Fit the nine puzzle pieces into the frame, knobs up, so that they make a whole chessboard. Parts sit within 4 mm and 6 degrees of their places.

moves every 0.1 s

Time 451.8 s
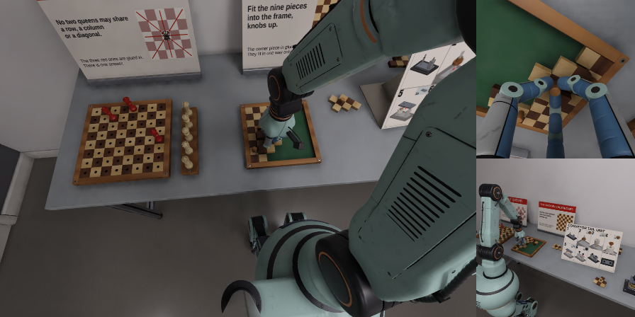C570 R527645320499600500400499494010t500488646i510506646m486507646e545510275 E495569

hold
hold
R501500500501499500500
R501501500
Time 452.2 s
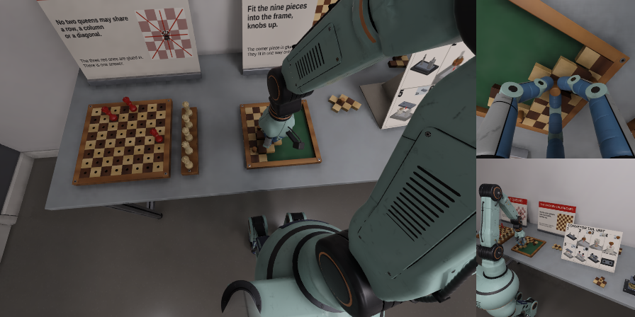C570 R527645320499600500400499494010t500488646i510506646m486507646e545510275 E495569

R501501500501499499500
R500501500
R500501500500499500500
R500500500500499500500
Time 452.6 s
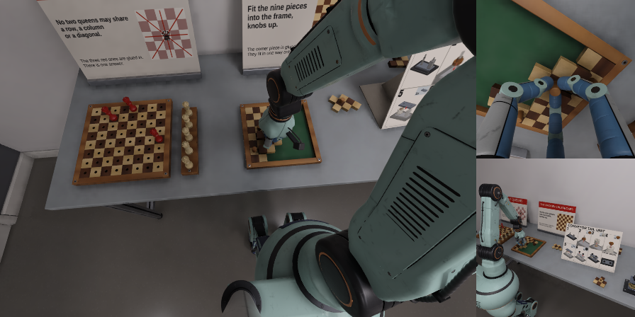C570 R527646320500600501400500492010t500488646i510506646m486507646e545510275 E495569

hold
hold
R500502500
R500503501
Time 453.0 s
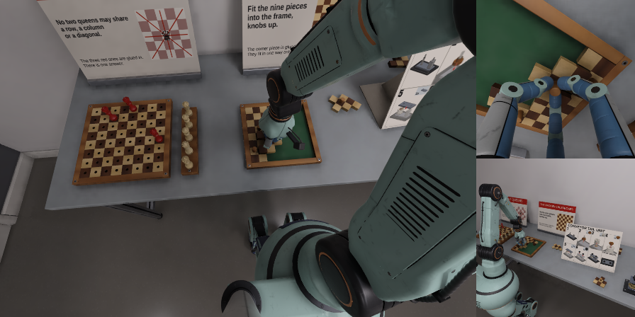C570 R527646320500600502400500492010t500488646i510506646m486507646e545510276 E495569

R500503501
R500503500
hold
hold
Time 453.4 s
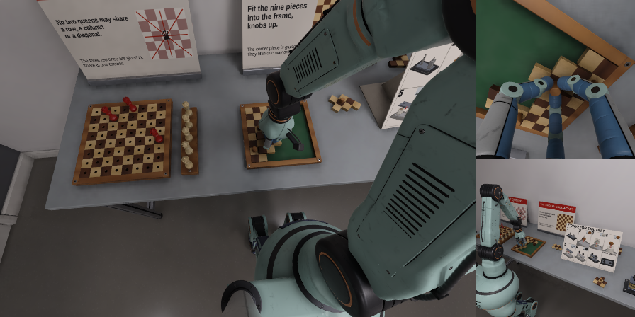C570 R527647320500600502400500492010t500488646i510506646m486507646e544511277 E495569

hold
R499501500
R499503500t499506497i492496496m511495495
R499504499
R500504499500499500500
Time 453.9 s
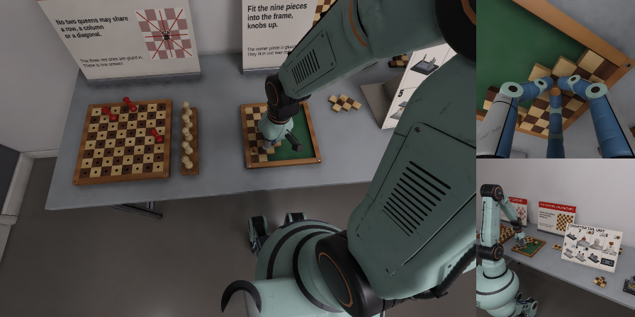C570 R527648320500600501400500492010t500488646i510506646m487508646e544511277 E495569

R500503500
hold
hold
hold
R500500500500501500500
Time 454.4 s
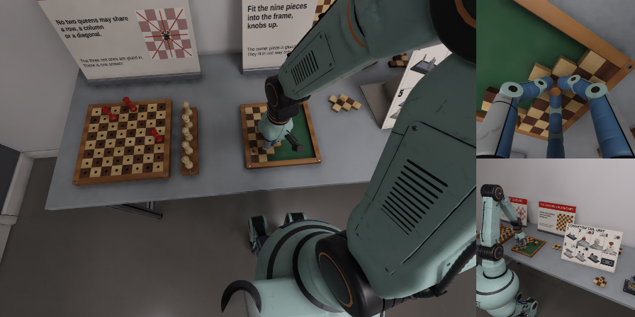C570 R527649320500600501400500491010t500488646i510506646m487508646e543511278 E495569

R500500500500502500500
Rt499506497m511494494
hold
hold
Rt500503499i496498498m506497497
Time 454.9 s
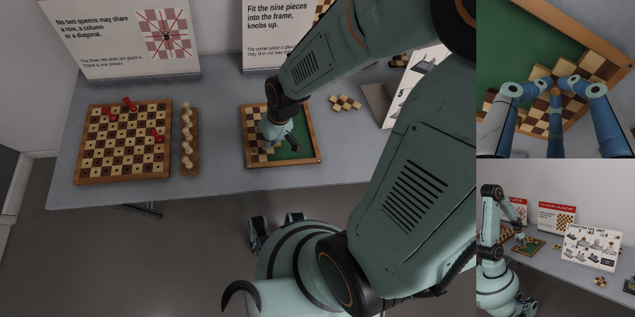C570 R527649320500600501400500493011t500488646i510506647m487508646e543511278 E495569

Rt500501500i499500500m500500501
Rt500498500i502501500m498501500
Rt500496500i503502500m496502500
Rt500489499i511506499m491505499
Rt500487500i512507500m489506500
